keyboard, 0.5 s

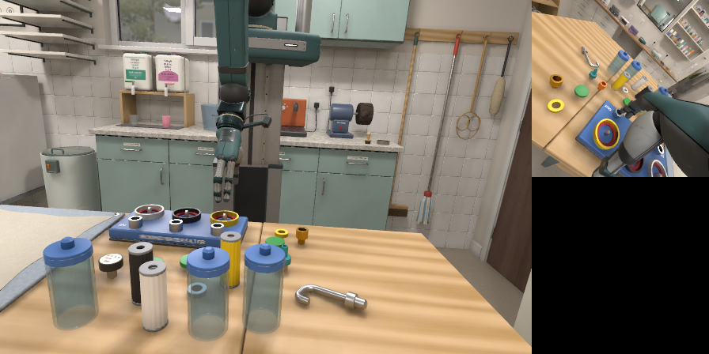R -73 223 708, 1 100 4, -12 4 -99, 96, tips 15 -13 123, 21 106 124, 4 106 125. Base. Camera 325, 1 26 96, 100 -5 0

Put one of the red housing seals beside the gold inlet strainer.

> a103 f11 w40 i2 e18
